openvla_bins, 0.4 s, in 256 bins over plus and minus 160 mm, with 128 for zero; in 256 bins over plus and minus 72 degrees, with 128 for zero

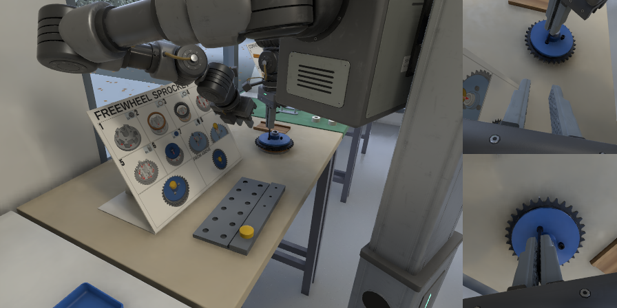R 130 -100 1047, 0 89 45, -38 -42 82, 5. L 40 -93 906, 37 35 86, 86 24 -46, 24. Base. Camera 1358, 0 -89 -45

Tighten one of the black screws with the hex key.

129 128 128 128 131 129 1 128 128 128 128 128 128 57 128 128 128
